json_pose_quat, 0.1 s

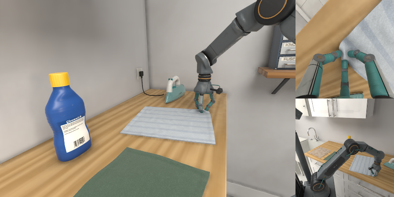R 633 43 16, 1 0 -100, 36 93 0, 19, tips 0 -18 147, 15 8 146, -15 9 147. Camera 29 522 304, 92 -28 -28, -31 -95 -6
{"arm": {"position": [0.633, 0.043, 0.016], "rotation": [0.005, 0.181, 0.984, 0.001], "gripper": 0.019, "thumb": [0.000, -0.018, 0.147], "index": [0.015, 0.008, 0.146], "middle": [-0.015, 0.009, 0.147]}}

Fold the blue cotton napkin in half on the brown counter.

{"arm": {"position": [0.630, 0.046, 0.014], "rotation": [0.004, 0.181, 0.983, 0.002], "gripper": 0.010, "thumb": [0.000, -0.014, 0.147], "index": [0.011, 0.006, 0.147], "middle": [-0.010, 0.006, 0.147]}}
